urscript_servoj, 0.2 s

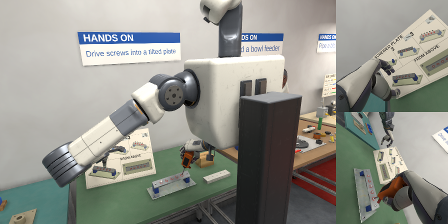R joints 12 33 -79 129 -34 -64 42, 329 5 206, 47 0 -88, 64 69 35, 35, tips 22 23 124, 21 73 126, 4 72 125, -13 65 121, -28 68 109. L joints 4 62 -31 97 -1 -18 65, 560 397 194, 42 -3 -91, -90 7 -42, 50, tips 15 -14 124, 23 -79 126, 6 -79 125, -10 -40 66, -21 -39 59. Torso joints 931. Base. Camera -455 463 701, 88 -40 -26, -43 -90 -5
servoj([0.2079, 0.5801, -1.3857, 2.2492, -0.5960, -1.1242, 0.7300]) # right
rq_move(163) # right
set_thumb([0.022, 0.023, 0.124]) # right
set_index([0.021, 0.073, 0.126]) # right
set_middle([0.004, 0.072, 0.125]) # right
set_ring([-0.013, 0.065, 0.121]) # right
set_little([-0.028, 0.068, 0.109]) # right
servoj([0.0783, 1.0772, -0.5460, 1.6912, -0.0214, -0.3182, 1.1313]) # left
rq_move(122) # left
set_thumb([0.015, -0.014, 0.124]) # left
set_index([0.023, -0.079, 0.126]) # left
set_middle([0.006, -0.079, 0.125]) # left
set_ring([-0.010, -0.040, 0.066]) # left
set_little([-0.021, -0.039, 0.059]) # left
set_torso([0.931])
set_base([0.000, 0.000, 0.0000])

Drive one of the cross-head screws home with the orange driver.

servoj([0.2304, 0.5913, -1.3922, 2.2501, -0.5594, -1.1081, 0.7007]) # right
rq_move(202) # right
set_thumb([0.022, 0.066, 0.105]) # right
set_index([0.020, 0.045, 0.117]) # right
set_middle([0.004, 0.058, 0.121]) # right
servoj([0.0784, 1.0764, -0.5460, 1.6902, -0.0218, -0.3176, 1.1312]) # left
set_ring([-0.010, -0.040, 0.065]) # left
set_base([0.000, 0.000, 0.0003])
